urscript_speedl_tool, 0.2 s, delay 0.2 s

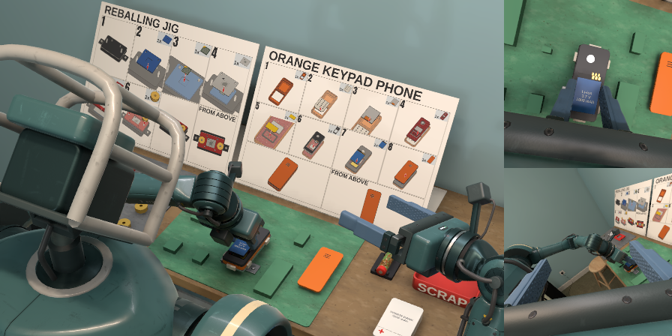R 160 746 823, -72 7 69, 66 35 66, 110. L -32 1047 1083, 22 89 39, 87 0 -49, 33. Camera 1105, -1 63 78, 100 1 0

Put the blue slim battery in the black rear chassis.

speedl(in_tool([0.000, 0.000, 0.000, 0.00, 0.00, 0.00]), a=5) # right
rq_move(0) # right
speedl(in_tool([-0.002, 0.001, 0.015, 0.00, 0.00, 0.00]), a=5) # left
rq_move(188) # left
